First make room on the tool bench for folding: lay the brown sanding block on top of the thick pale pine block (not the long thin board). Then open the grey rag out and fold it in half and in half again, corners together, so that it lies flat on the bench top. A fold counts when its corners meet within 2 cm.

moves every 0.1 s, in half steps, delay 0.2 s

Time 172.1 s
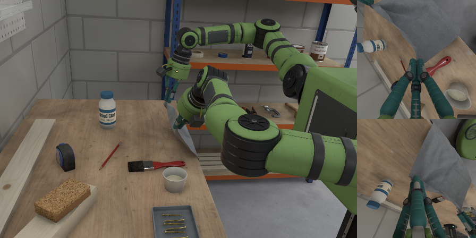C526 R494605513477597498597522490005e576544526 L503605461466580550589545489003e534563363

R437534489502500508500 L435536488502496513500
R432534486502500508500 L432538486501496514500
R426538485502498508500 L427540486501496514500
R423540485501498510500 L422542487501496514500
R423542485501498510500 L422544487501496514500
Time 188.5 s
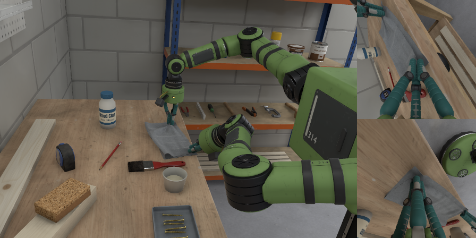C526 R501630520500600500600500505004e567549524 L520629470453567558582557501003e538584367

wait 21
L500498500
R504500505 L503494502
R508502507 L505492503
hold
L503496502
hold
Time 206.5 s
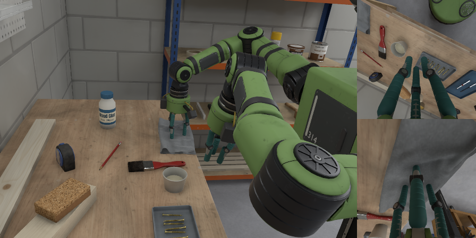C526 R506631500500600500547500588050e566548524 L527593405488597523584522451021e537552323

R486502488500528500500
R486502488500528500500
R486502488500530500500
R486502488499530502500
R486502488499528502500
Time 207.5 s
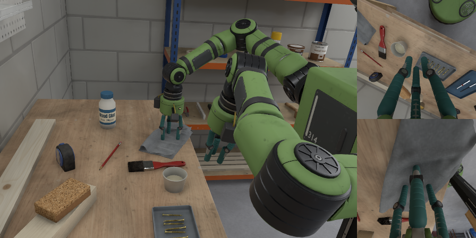C526 R500631495500600500580500560050e558542518 L527593404488597523584522451022e537552323

R491502492500528500500
R492502493500528500500
R492502493500528500500
R492502493500528500500
R492502493500528500500
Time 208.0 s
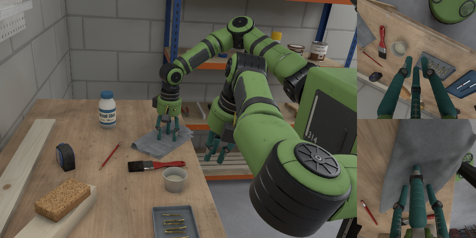C526 R498631493500600500591500541050e555540516 L527593404488597523584522451022e537552323

R491502495500530500500
R491502495500530500500
R492502493499528502500
R492502493499528502500
R492502493500528500500
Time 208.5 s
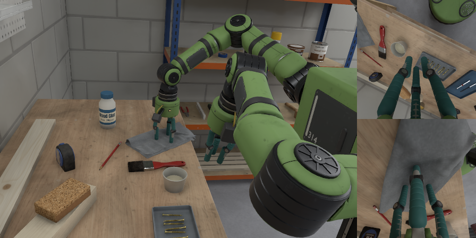C526 R496631492500600500598500519050e552538514 L527593404488597523584522451022e537552323

R492502493500526500500
R494502494500522500500
R495502497500516500500
hold
hold
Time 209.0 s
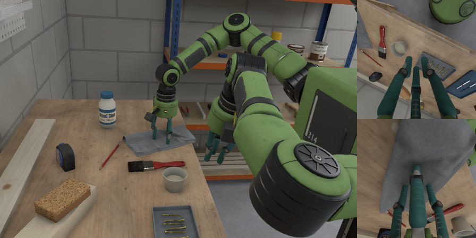C526 R495631490500600500600500500050e551537513 L527593404488597523584522451022e537552323

hold
R507502504
R512502507
R514502508
R509498508500498500500
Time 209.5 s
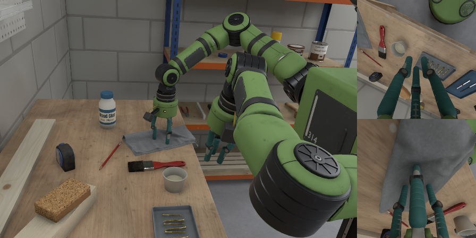C526 R496631490500600500600500499050e551537513 L527593404488597523584522451022e537552323

R509480508500494500500
R511460509500486500500
R519452511500480507500
R529458514498474515500
R533472515497474521500e586526547
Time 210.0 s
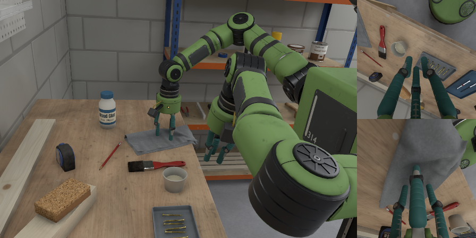C526 R498625493499600500600501506050e557537517 L527594405488597523584522451022e537552323

R531484511496474523500e582518538
R531492511495472525500e578494522
R532494509494470527500
R537492512495470529500
R540490514495470529500
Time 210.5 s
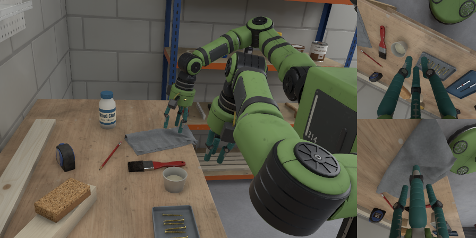C526 R505621495480598494594521527049e576538524 L527594405488597523584522451022e537552323

R541490517495470529500
R541492517493470528500
R539492516494470531500
R539490516494470531500
R539490516494468531500
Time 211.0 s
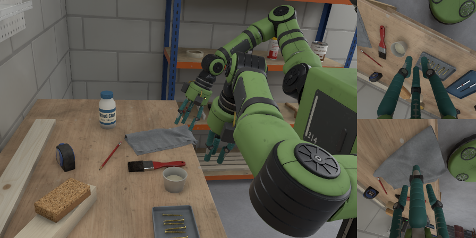C526 R515619498460590482578543546050e594529522 L527593405488597523584522451022e537552323

R539492513495468529500
R532498512499468530500
R526506511506468529500
R518512508512468528500
R515516506517470526500
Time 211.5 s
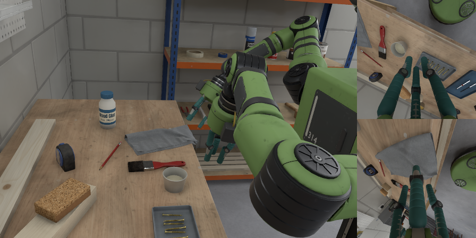C526 R522618501446578469552560561049e614539522 L527593405488597523584522451021e537552323

R512518507520470525500
R512518507520470525500
R511518509519470527500
R512518507519472527500
R512520507519472527500
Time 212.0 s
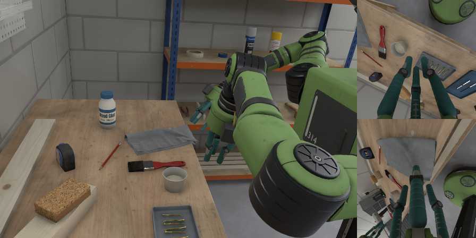C526 R525621503438570466522558578050e624551522 L527593404488597523584522451022e537552323

R512520507519470527500
R512518507519472527500
R512516507518474524500
R510514506516476521500
R507512504513480517500
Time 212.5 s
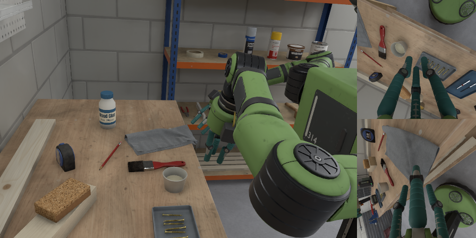C526 R528626505432562461493547588050e632566518 L527593405488597523584522451022e537552323

R503508502509488512500
hold
R502502501502498501500
hold
hold
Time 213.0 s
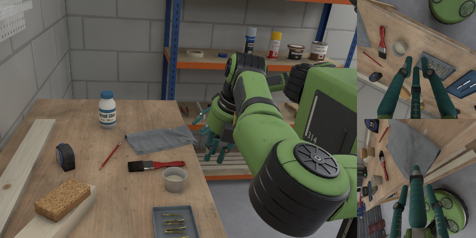C526 R529627505430559459481540589050e634572516 L527593405488597523584522451022e537552323

hold
R496506500497500505519
R492512498493500512500
R488520497489502519500
R483524497485502522500
R480522495486502520500
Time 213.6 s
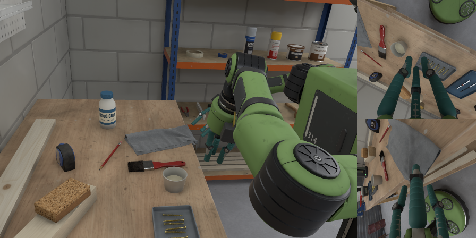C526 R528629505428555457479542588069e635578514 L527593404488597523584522451022e537552323

R479518492491500516500e490544490
R475510488494500510500e485518503
R472506484496500507500e481508510
R471502483496500507500e482512508
R472500484497500505500
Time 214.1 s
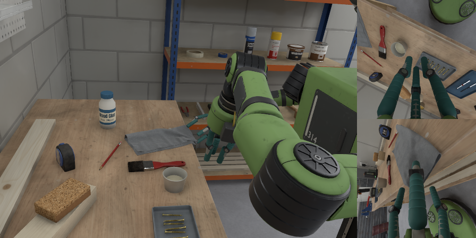C526 R524633503422541453474546585069e632588513 L527593405488597523584522451022e537552323

R479498488498500503500
R489496491
R501492498
R509484505
R512480507
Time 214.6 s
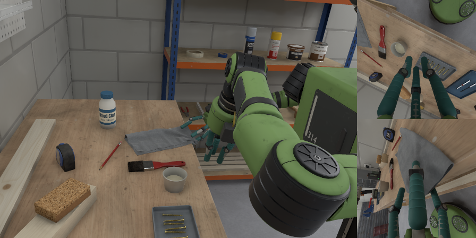C526 R519632500420538453472547584069e630589514 L527594405488597523584522451022e537552323

R512480507
R507486504
hold
hold
hold
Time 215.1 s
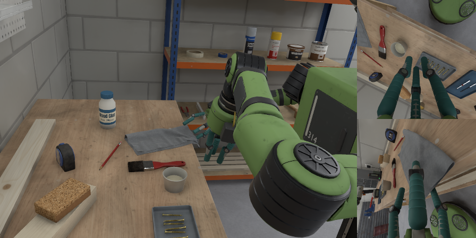C526 R521629502420538453472546584068e632587513 L527593404488597523584522451022e537552323

R500500500500500500460
R500500500500500500460
R500500500500500500460
R500500500500500500460
R500500500500500500475
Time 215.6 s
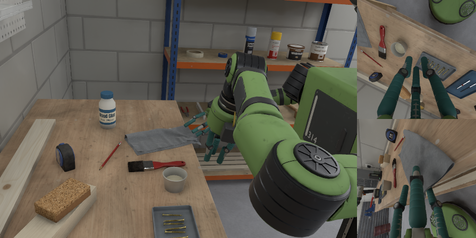C526 R521629502420538453472546584025e632587513 L527593405488597523584522451022e537552323

hold
hold
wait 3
Re501510494
Re505528484
Re505542475
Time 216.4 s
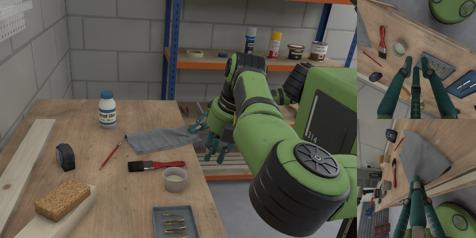C526 R521629502420538453472546584005e632587513 L527593405488597523584522451022e537552323

R500500500e505550471
R498498499499502497500e503536479
R498498499497506489500e502504497
R497496501495512481500
R497494501494514474500
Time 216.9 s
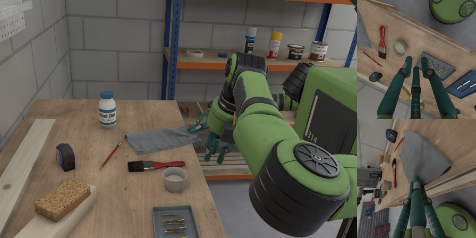C526 R521628502420538453473547584005e632595508 L527594405488597523584522451022e537552323

R498492499494516471500
R498492499493518468500
R498492499493518468500
R498492499493518468500
R497492498492516470500
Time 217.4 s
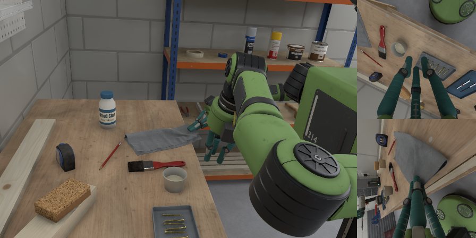C526 R520627502425553460495555584005e630579517 L527594405488597523584522451022e537552323

R498492496490516469500
R497492498491518467500
R499492497493518468500
R499494497493518468500
R498494499493518468500
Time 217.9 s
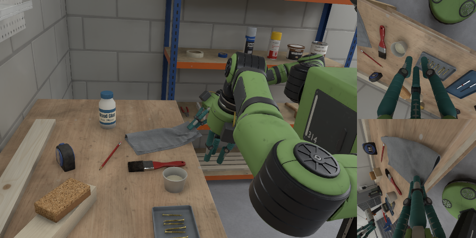C526 R520625501435568466519558579005e622562523 L527593405488597523584522451022e537552323

R497492498496516467500
R495492497502512469500
R493492496509506468500
R493492496516502468500
R491490495518502469500
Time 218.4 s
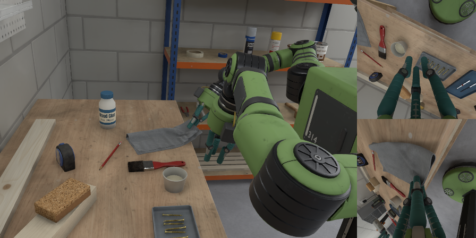C526 R519623501450582471542552574005e613555526 L527593405488597523584522451022e537552323

R490490497518502469500
R490490497518500469500
R490492497519500467500
R491492495519500467500
R492490493521500468500
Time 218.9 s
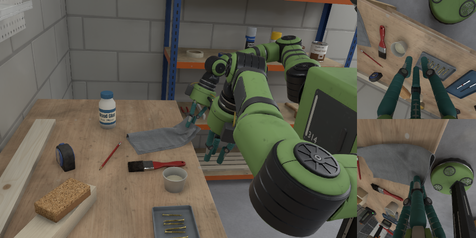C526 R517621500472594483553530579005e598554529 L527593405488597523584522451022e537552323

R491490495521500468500
R491492495519500467500
R490494494519500467500
R486494492518500469500
R484494491518500469500
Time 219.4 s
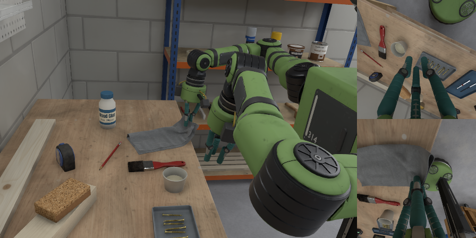C526 R515619499497600498557504582005e579559528 L527593405488597523584522451022e537552323

R484494491518500469500
R483494490519500467500
R483494490521500468500
R482496487519500467500e418516457
R480498486519500467500e420492454 Le501498498
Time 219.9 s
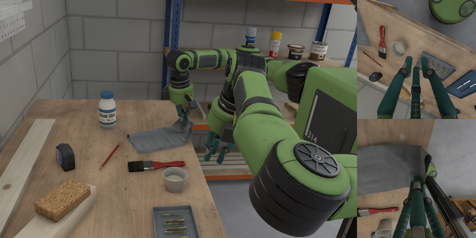C526 R512618497521597512555478581004e559566522 L527593405488597523584522451022e537552323

R478500485519500467500e420466451
R474500485520500470500e420456442 Le501500498
R471500483520500470500e419456432 Le501498498
R467502481518500469500e420462419
R461504480517500471500e420472407
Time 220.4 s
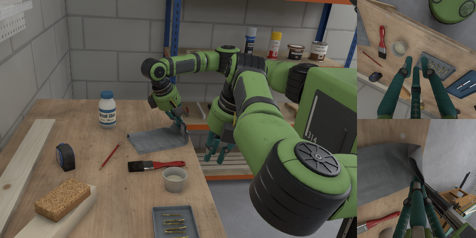C526 R507618493545586525546453575004e541561510 L527593405488597523584522451022e538552323

R451508474516500477500e421486397
R438514467510498483500e426506388
R431522460503496490500e439520386
R434524462493490496500
R446522469484482500500
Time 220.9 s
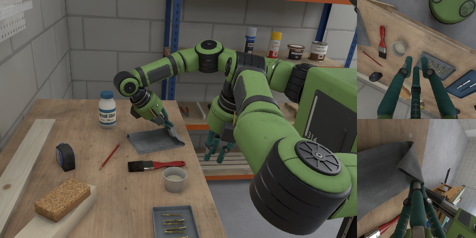C526 R496619488561572534535437569004e523559486 L527593405488597523584522451022e538552323

R460520477477476500500
R469518482473474498500
R471516483473474498500
R471516483475474499500
R474514485479478500500
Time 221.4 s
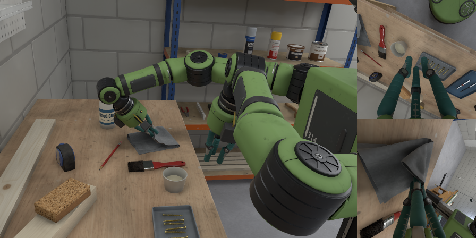C526 R485623481557576532523448582004e519563474 L527593405488597523584522451021e538552323

R477510487483482502500
R483510490486484501500
R484510491486484504500
R486510492487486502500
R486508492488486505500
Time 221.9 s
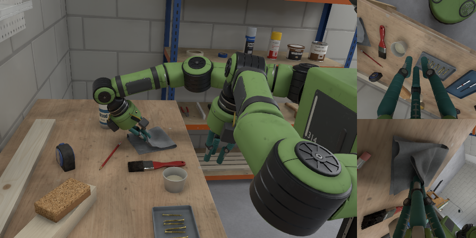C526 R480626478552580529510461591004e518566470 L527593405488597523584522451022e538552323

R484508491489488503500
R484508491488486505500
R486510492487488502500
R488508493489488503500
R490506494492490502500
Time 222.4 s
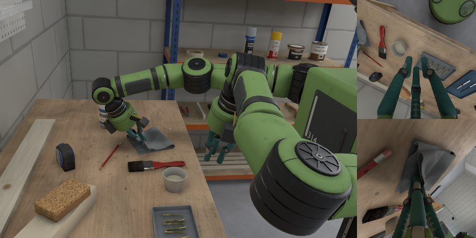C526 R477628476547584527501470595004e518566469 L527593405488597523584522451022e538552323

R493504496495494501500
hold
hold
hold
R495498504
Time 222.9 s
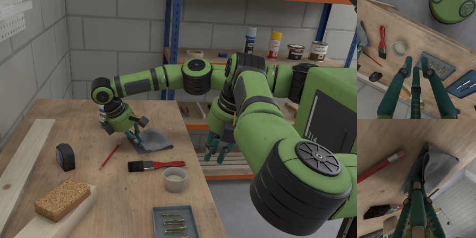C526 R475629475545586525496474597004e518567468 L527593405488597523584522451022e538552323

R494496506501498498500
R494496506
hold
hold
hold
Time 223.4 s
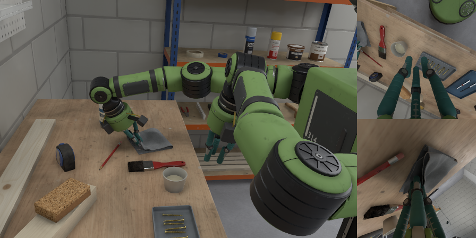C526 R474629476545586525495474596004e517568465 L527594404488597523584522451022e538552323

R500500500500500500532
hold
hold
hold
R498500499
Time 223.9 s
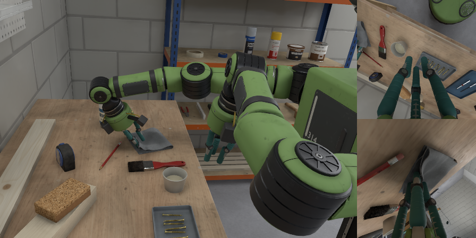C526 R474629476545585525495474596037e517568464 L527593405488597523584522451022e538552323

R495496497498500503500
R490490494496500507500
R486486492495500509500
R488484493495500509500
R490484494494500510500
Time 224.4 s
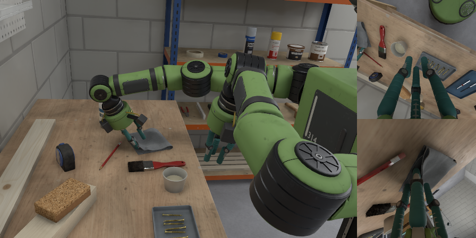C526 R472627475542587524496475597037e517566466 L527594405488597523584522451022e538552323

R489480496493502512500
R492474498490502517500
R494468499488500521500
R494460503484500528500e533448591
R492456509482500531500
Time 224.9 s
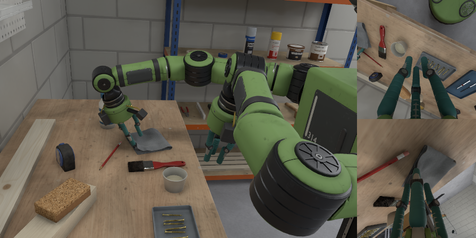C526 R470622474532593518499481598037e520559477 L527594404488597523584522451022e538552323

R493458517480500530500
R493462519481500528500
R493468519486500524500
R494476515490500517500
R496486507494500510500
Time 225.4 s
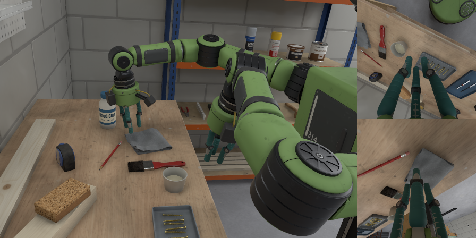C526 R469613478510599506501494600037e529552495 L527593405488597523584522451022e538552323

hold
hold
hold
R511512488499510502476
R523526476498518503500
R533538463497526505500
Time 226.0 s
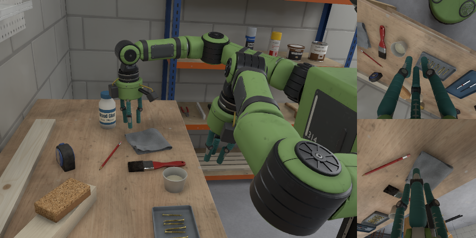C526 R468611478505600503502497600037e532551499 L527594405488597523584522451022e538552323

R535542460496530507500
R529542466496526507500
R524538475497520505500
R513536485499514502500
R510536490
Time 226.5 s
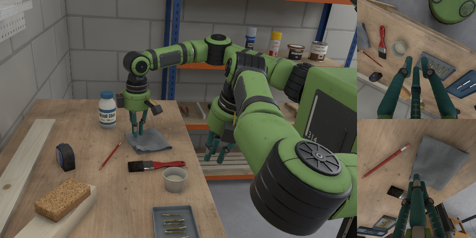C526 R475620471501600500521499598013e535554504 L527593405488597523584522451022e538552323

R506536494500506500500e500508500
R505532496e498506499
R502520497e502504501
R501510498500502500500
hold
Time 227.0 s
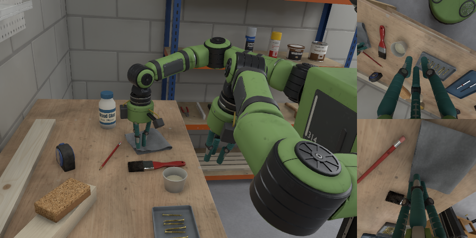C526 R477628469500600500527500596013e535556504 L527593405488597523584522451022e538551323

R500500500
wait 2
R500504500
R500510500
R500514500
R500514500499498502500
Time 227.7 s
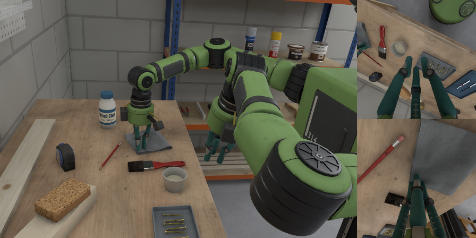C526 R477629469500600500528500596013e535557504 L527593405488597523584522451022e538552323

R500512500
hold
R500500500
hold
hold
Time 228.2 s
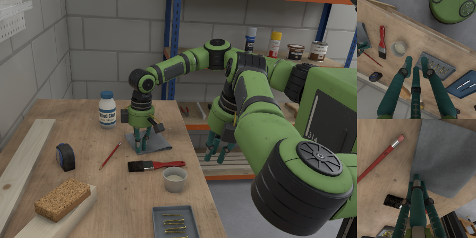C526 R477630469499600500527500596013e535557504 L527593404488597523584522451022e538552323

hold
hold
hold
hold
R500504500
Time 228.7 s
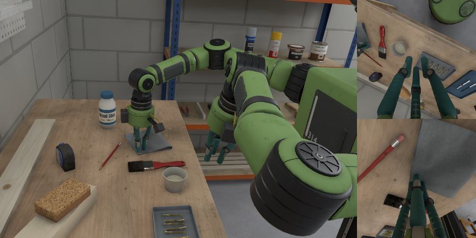C526 R477630469500600500527500596013e535557504 L527593404488597523584522451022e538552323

R500506500
hold
hold
R500506500
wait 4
R499492502499500497500
R499476502
R496460507
R494450515500498500500
R487444530500494500500
